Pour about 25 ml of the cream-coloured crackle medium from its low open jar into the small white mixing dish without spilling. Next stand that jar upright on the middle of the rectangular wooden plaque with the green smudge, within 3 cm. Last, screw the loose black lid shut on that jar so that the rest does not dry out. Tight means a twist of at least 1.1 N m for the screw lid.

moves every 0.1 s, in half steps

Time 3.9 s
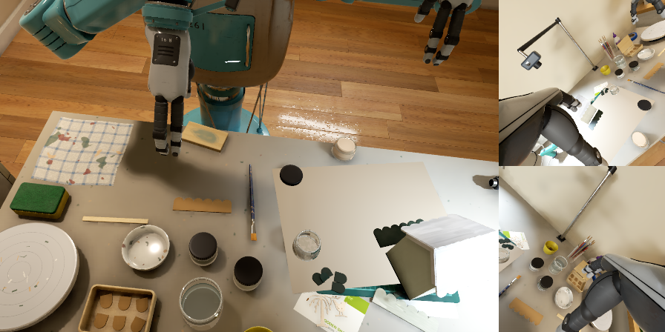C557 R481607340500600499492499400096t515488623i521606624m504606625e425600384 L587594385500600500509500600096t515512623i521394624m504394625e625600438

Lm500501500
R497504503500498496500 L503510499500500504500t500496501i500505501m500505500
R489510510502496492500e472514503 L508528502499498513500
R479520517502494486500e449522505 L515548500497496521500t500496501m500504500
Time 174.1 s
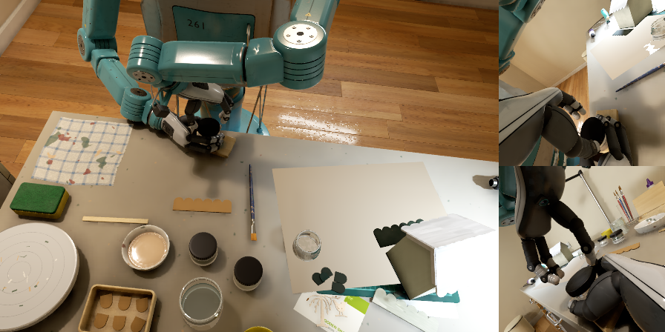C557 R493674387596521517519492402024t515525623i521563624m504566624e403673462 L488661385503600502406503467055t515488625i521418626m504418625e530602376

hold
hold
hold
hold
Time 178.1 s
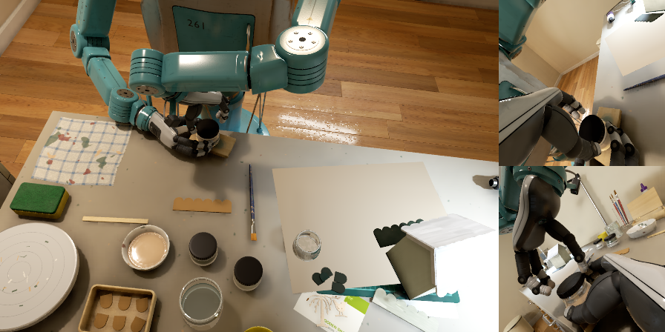C557 R486674385596521517519492402051t515513624i521579625m504579626e398671462 L487663385502600502416503446060t515491625i521416626m504416625e532604376

Rt501509499i500495499m500497499 L500506500
Rt501521497i500490498m500494498 L500508500
Rt502530494i499484497m500491498 L499508502
Rt502528494 L499506502
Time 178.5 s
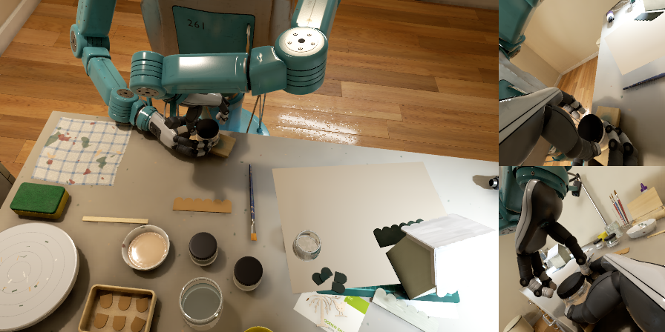C557 R486674385596521517519492402048t515515624i521577625m504579625e398671462 L487665385502600502416503446060t515491625i521416626m504416625e531605376

Rt502528494i499482497m500489498
hold
hold
hold
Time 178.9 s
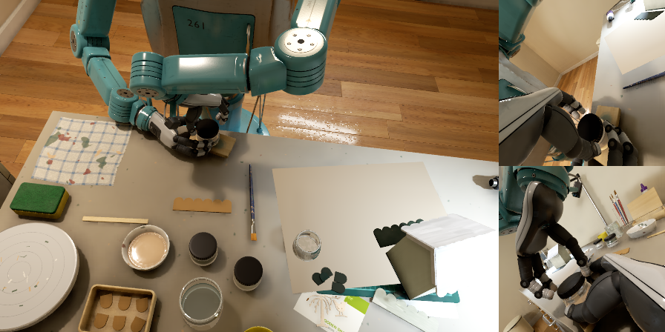C557 R486673385596521517519492402047t515515624i521577625m504578625e398671462 L487665385502600502416503446060t515491625i521416626m504416625e531606376

L499500497t500495500i500504500m500505500
L498500495
Lt500495500m500505500
Lt500496500i500505500m500505500
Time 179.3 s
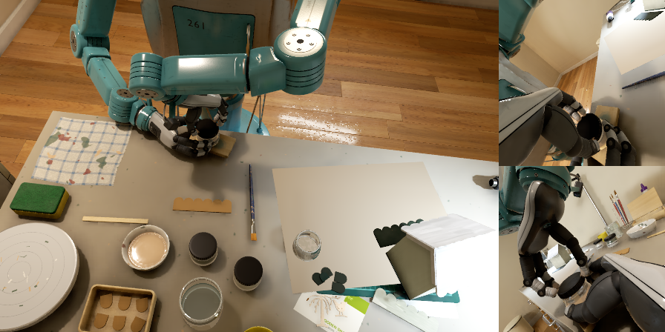C557 R486673385596521517519492402047t515515624i521577625m504578625e398671462 L487665385502600503416503446052t515487625i521419626m504420625e531606376

Lt500501500m499500500
R500502500 Lt500496499i500503499m500501499
L500500500t501485498i499508499m500504499
Lt502474495i499515497m500508498
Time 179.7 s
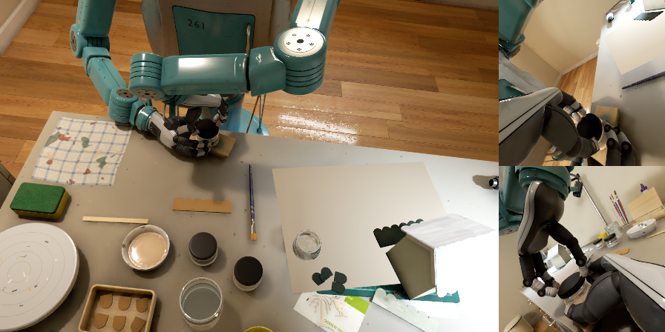C557 R486674385596521517519492402047t516515624i521577625m504578625e398671462 L487665385502600502416503446049t515485624i521421626m504421625e531605376

Lt502473494i499517497m500509498
Rt501528493m501490498 Lt502472493i499519496m500511498
Lt501478496i499515498m501509499
hold
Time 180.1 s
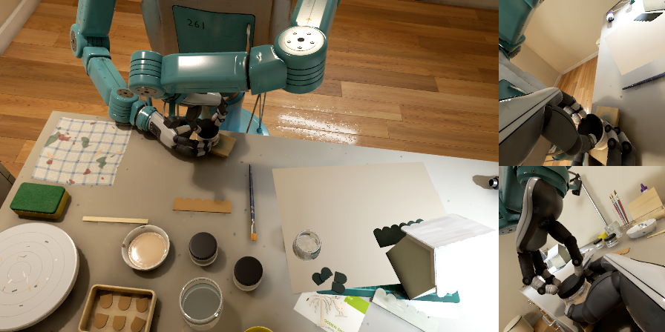C557 R486674385596521517519492402047t516516624i521577625m504578625e398671462 L487664385502600502416503446037t515477623i521426625m504424625e531605376

Lt501482496i500513498
Lt501481495i500513497m501509498
hold
Lt502479494i499514496
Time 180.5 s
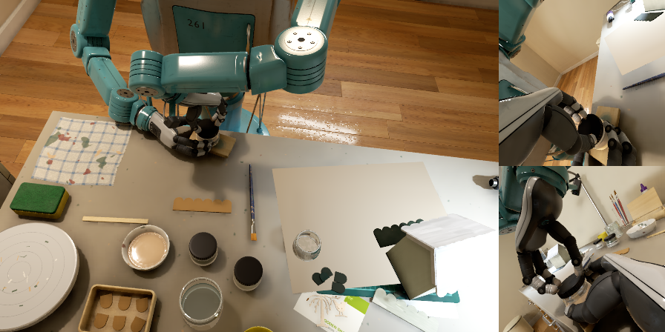C557 R486674385596521516518492402047t516516624i521577625m504578625e398671462 L487664385502600502416503446037t516477624i522426625m504424625e531605376

hold
L500510500500502500500t502477493i499515496m500510497
R500500500 L501516498500506500500
R499500502 L501522498500510500500
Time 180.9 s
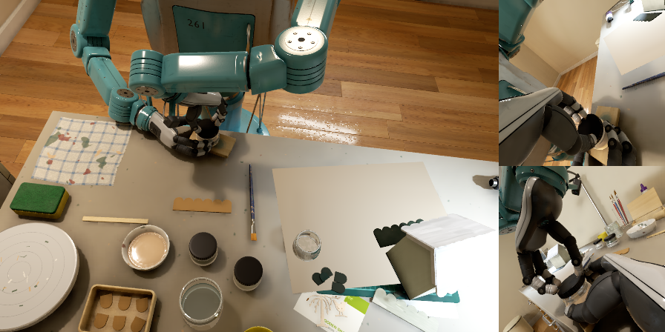C557 R486674385596521516518492402047t516516624i521577625m504579625e398671462 L487664385502600502415502447037t516477624i521426625m504424625e531605376

L499528497500512500500
L502530496500510500500
L502530496
hold
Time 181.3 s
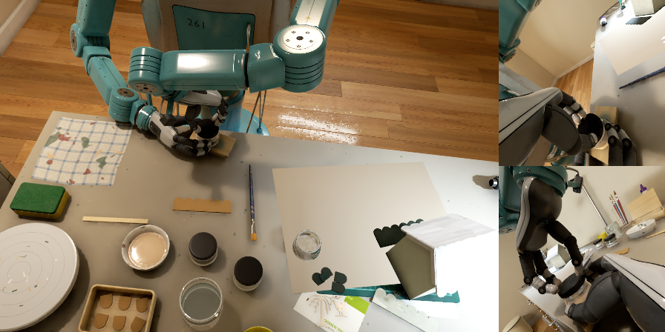C557 R486674385596521516518492402047t515516624i521578626m504579625e398671462 L487664385501600502412502452038t517477623i520425625m503424625e531605376

Rt500527494i500481496m500488498
hold
L502530496501504498500
R501500503 L501530494501510498500
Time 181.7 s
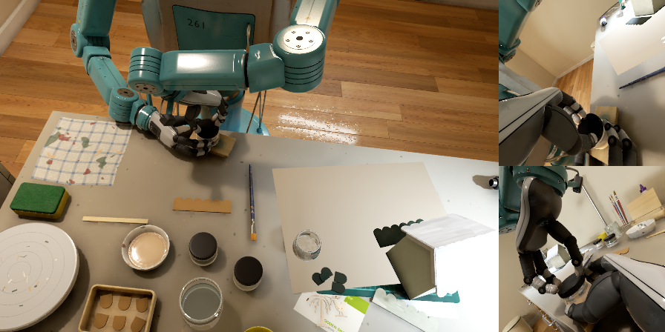C557 R486674385596521516518492402047t515516624i522578626m504579625e398671462 L487664385502600502412502453038t518477623i520425625m503424625e530605376

R502500505 L501532494500516500500
L502532492500520500500
R504500506 L500532491500520500500
L501532489500514500500
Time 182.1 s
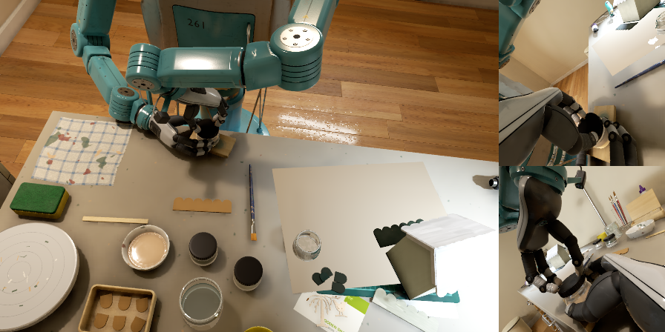C557 R486674386597521515517492402047t515518624i522579626m504580626e398671463 L486664385502600502407502463037t520476623i519424625m502424625e529604376

hold
L502532490
hold
hold
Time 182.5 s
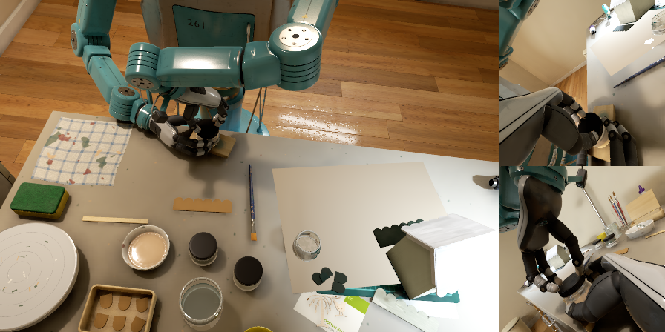C557 R486674386597521515517492402047t515518624i522579626m504581626e398671463 L486664385502600502407502464037t521476623i519424625m502423625e529604376

L501532489497512501500
R504500506 L500532491497518501500
R506500507 L500532491497522501500
R508500506t499524494i499479496m501486497 L499532488499520502500
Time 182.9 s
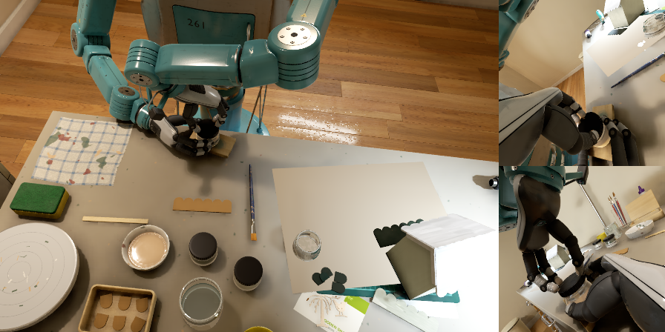C557 R486674386597521514516492402047t515518624i521579625m504581626e398671463 L486664385502600502404502472037t523475623i519423625m501423625e528604376

L499530488499514502500
hold
Lt494481495m503511498
hold
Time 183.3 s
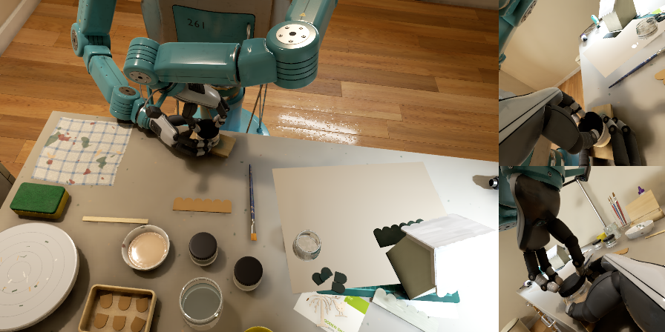C557 R486674386597521514516492402047t515518624i521579625m504581625e398671463 L486664385502600502403503476037t524475623i519423625m501423625e528604377

hold
R507502508 L499532488498510504500
L499532488498516504500
R509502509 L497532488498518504500
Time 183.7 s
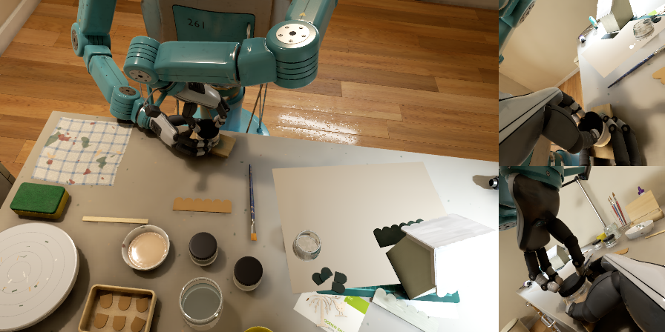C557 R486674386597521514516492402047t515518624i521579625m504581625e399671463 L486664385502600502402502479037t524474623i518422625m501423625e528603377

R508502510 L498532486498516504500
L498532486498512504500
R508502510
L497532488
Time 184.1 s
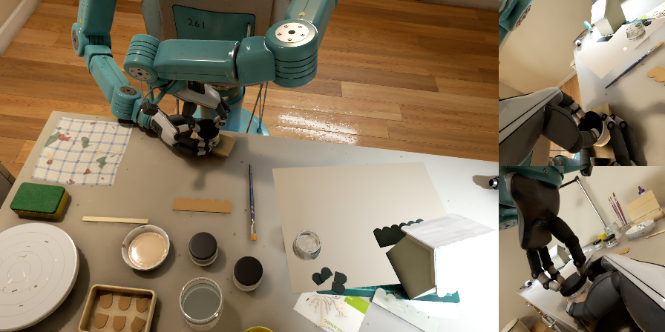C557 R486673386597521514516492402046t515520624i521580625m504582625e399671464 L486664385502600502401502484037t524474623i518422625m501422625e527603377

hold
hold
R505502504 L499532488498494504500
R502502501 L502530490498480504500
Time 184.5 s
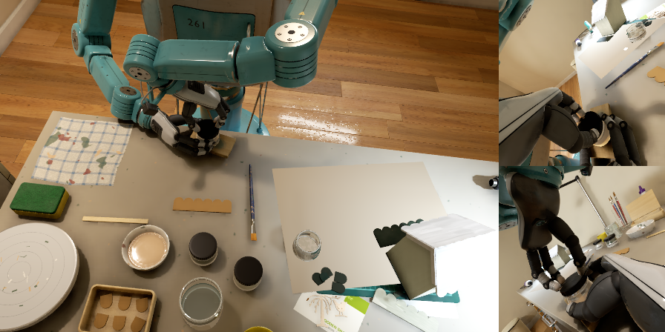C557 R487673386597521514516492402046t515520624i521580625m504582625e399671463 L486664385502600502402502482037t524474623i518422625m501422625e527603377

R501502498 L504530491498474504500
R500502496 L505530494498474504500
R496502494 L505530494498472504500
R494502493 L506530496499472502500
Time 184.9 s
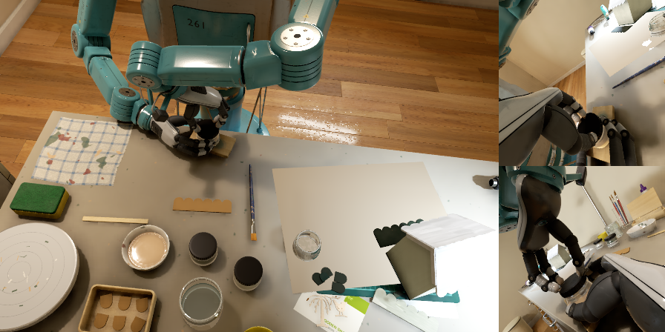C557 R486673385597521516518492402046t515518624i521578625m505580626e399671462 L487664384501600501407501463038t517476623i521424625m503423625e530604376

R494502493 L503530497499482502500
hold
Rt501526494i500482496
hold
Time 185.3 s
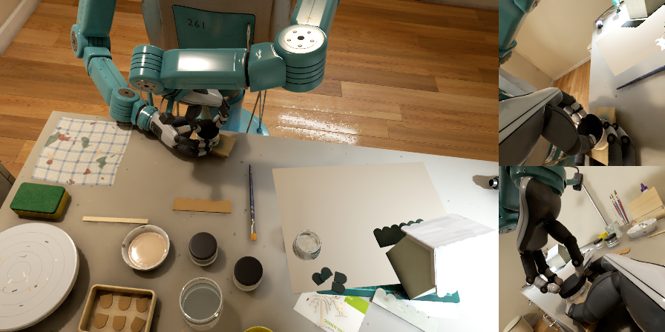C557 R486673385596521516518492402046t515517624i521577625m505579626e399671462 L487664384501600500410501456038t514477623i521426624m503424625e531605376

hold
R499502497
hold
hold
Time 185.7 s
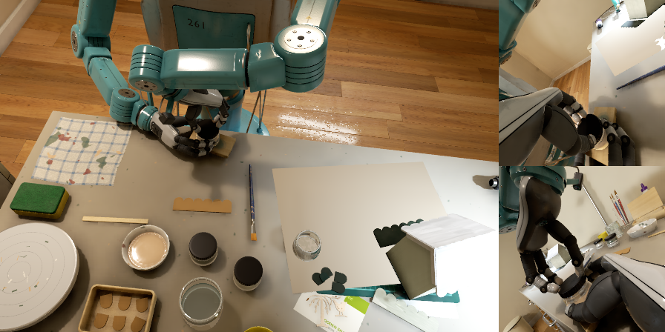C557 R487674385596521516518492402046t515517624i522577625m505579625e399671462 L487664384501600500410501456038t514477623i521426624m503424625e531604376

hold
R499502497
hold
hold
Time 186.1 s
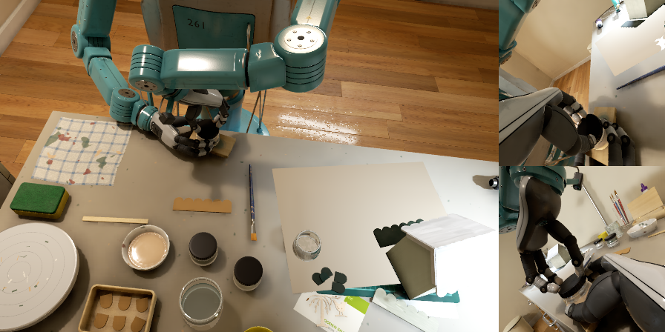C557 R487674385596521516518492402046t515517624i522577625m505579625e399671462 L487664384501600500410501456038t514477623i521426624m503424625e531604376

hold
Rt500519497i499488498m500492499
Rt500506500i500496500m500498500
Rt500499500i500501500m500501500
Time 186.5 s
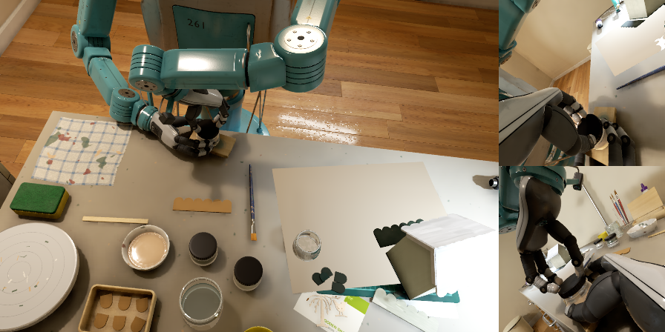C557 R486674385596521516518492402048t515516625i522577625m505579626e399671462 L487664384501600501410501456038t514477623i521426624m503424625e531604376

Rt500499500i500501500m500501500
Rt500499500i500502500m500502500
Rt500498500i500502500m500502500
Rt500495500i500504500m500504500
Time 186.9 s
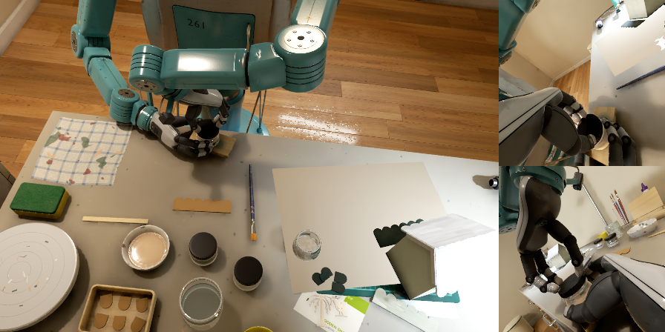C557 R486674385596521517519492402052t516514625i522580626m505582626e399671462 L487664384501600500410501456038t514477623i522426624m503424625e531604376

Rt499497500m500503500
Ri499502500m499500500
Ri499500500
Rt500501500
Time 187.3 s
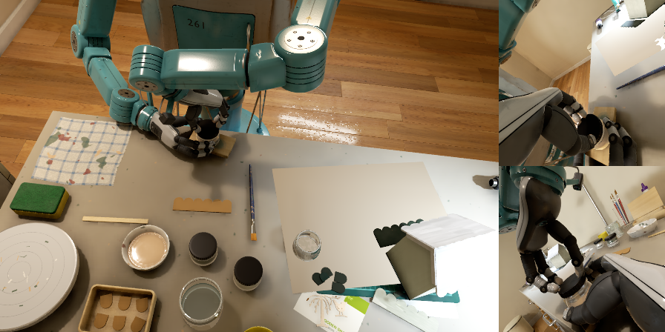C557 R486674385596521517519492402058t515510625i521583626m504584626e399671462 L487664384501600500410501456038t514477623i522426624m503424625e531605376

R495500496
R494500495
R494502495
hold
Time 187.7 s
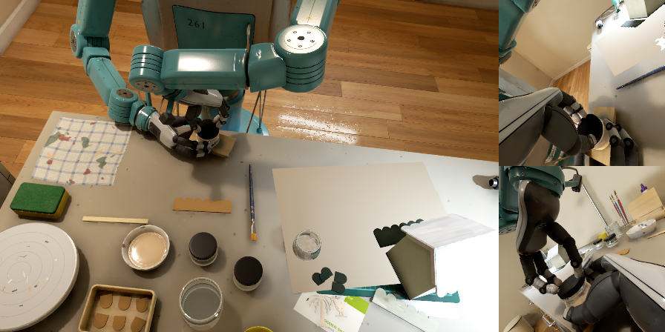C557 R486673385596521517519492402057t515511625i521582626m504583626e398671462 L487664384501600500410501456038t515477623i522426624m503424625e531605376

R498502495
hold
hold
hold
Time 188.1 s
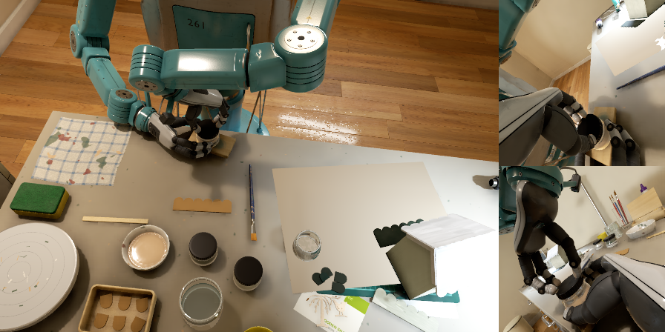C557 R485673384596521517519492402057t515511625i521582626m504583626e398671461 L487664384501600500410501456038t515477623i522426624m503424625e531604376

hold
hold
R500504496
hold
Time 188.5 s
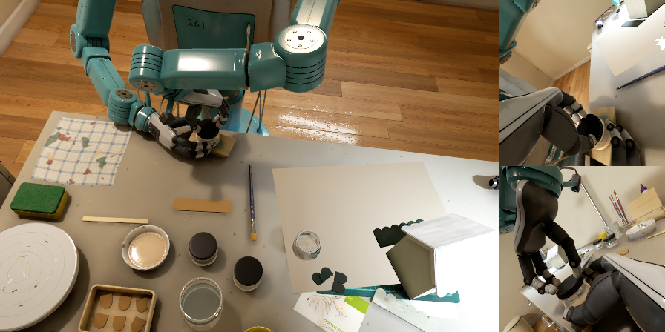C557 R485674384596521517519492402057t515511625i521582626m504583626e398671461 L487664384501600500410501456038t515477623i522426624m503424625e531604376

hold
Rt500499500m500499500
Ri500495500m500494500
hold
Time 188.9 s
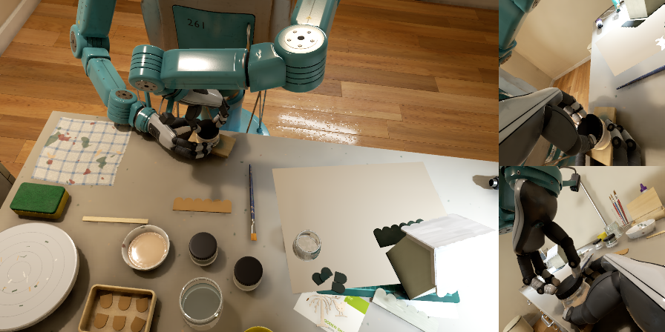C557 R485674384596521517519492402056t516510625i521581626m504581626e398671461 L487664384501600500410501456038t515477623i522426624m503424625e531604376

Ri500495500m500494500
Ri500495500m500494500
Ri500495500m500499500
Rt500507499i500496499m500497498
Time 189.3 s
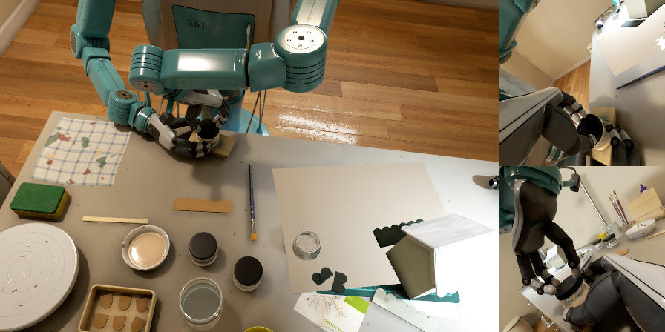C557 R485674384596521516518492402052t515510625i521576626m504577626e398671461 L487664384501600500410501456038t515477623i521426624m503424625e531604376

Rt501518498i500490498m500494498
Rt501527495i499484496m500490497
Rt501527495i499483496m500489497
Rt501528495i499481496m501487497
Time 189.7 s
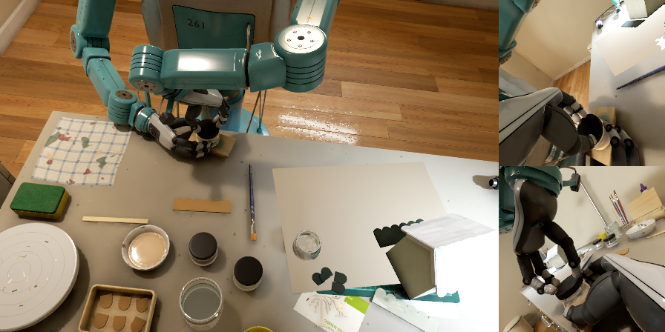C557 R485674384596521517519492402048t516513624i521576625m504577625e398671461 L487664384501600500410501456038t515477623i522426624m503424625e531604376

hold
hold
Rm500488497
hold
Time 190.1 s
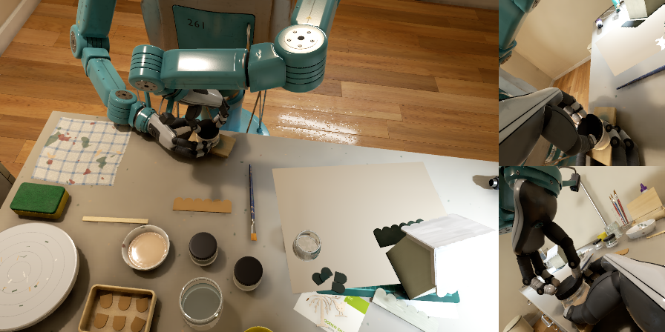C557 R485674384596521517519492402048t516513624i521575625m504576625e398671461 L487664384501600500410501456038t515477623i522426624m503424625e531604376

hold
R502502501 L501530498502508501500
L499530497502514501500
R504502502 L499532497500518500500
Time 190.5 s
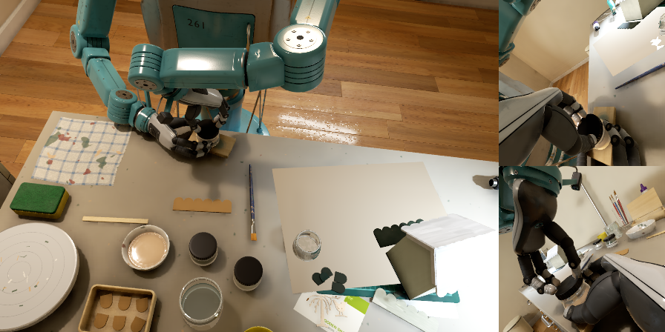C557 R485674384596521517519492402048t515513624i521575625m504576625e398671461 L487664384501600501408501460038t516477623i521425624m503424625e531604376

L498532495500518500500
R504502502 L498532495500512500500
hold
hold
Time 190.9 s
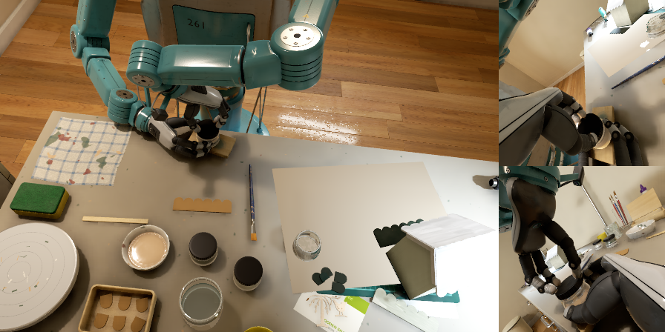C557 R485674384596521516518492402048t515513624i521575625m504576625e398671461 L487664384501600501405501467038t518477623i520425624m502424625e529604376

R505502503 L498532495502510501500
R505502504 L498532495502518501500
L499532493499522502500
L499532493499522502500
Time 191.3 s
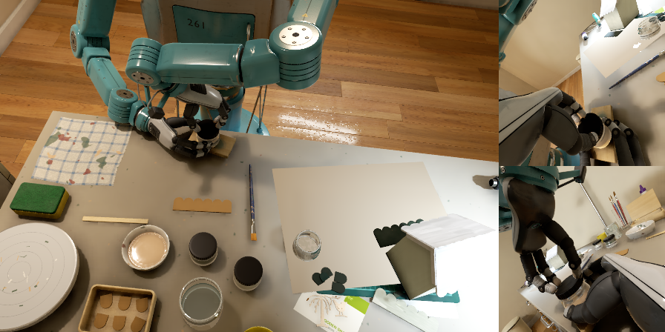C557 R485674384596521515518492402048t516513625i521575625m503576625e398671461 L487664385501600501403502476037t520476623i520424624m502424625e529604376

hold
R505502504
hold
hold
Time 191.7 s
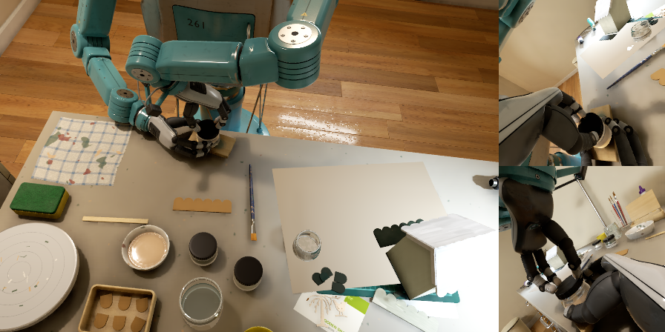C557 R485674384597521515517492402047t516514625i521575625m503577625e398671462 L486664385501600501402502480037t521476623i520424624m502424625e528603376

R506502505 L498532490499512502500
L497532492498520504500
R507502508 L497532492500524504500
L498532490500522504500
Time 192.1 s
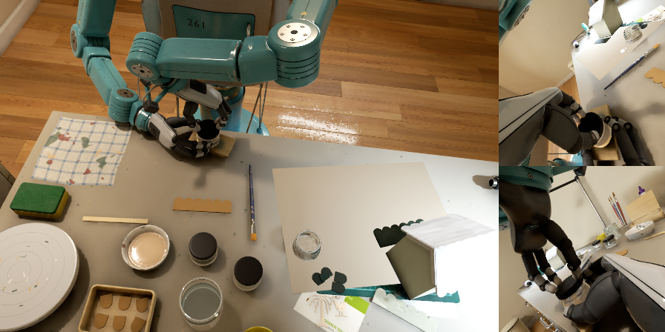C557 R485674384597521514517492402047t516514625i520576625m503577625e398671462 L486664385501600501401501489037t523475623i519423624m501424625e528603376

hold
Rt499526494i500480495 L496532489498510504500
hold
hold
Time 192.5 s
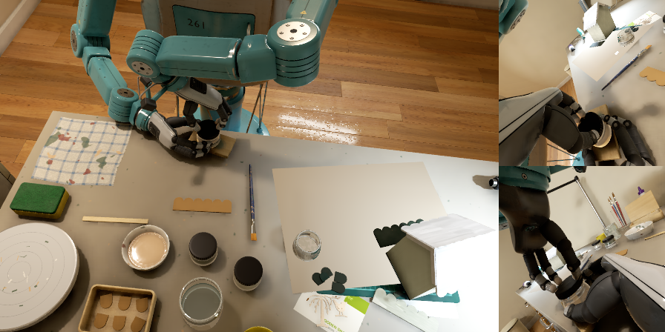C557 R485674384597521514516492402047t516515625i520576625m503577625e398671462 L486664385501600501400501494037t523475623i519423624m501423625e528602376

R510504507 L495532491500510504500
L495532491500514504500
R512504508 L495532491500518504500
L493532490498518504500e500522500
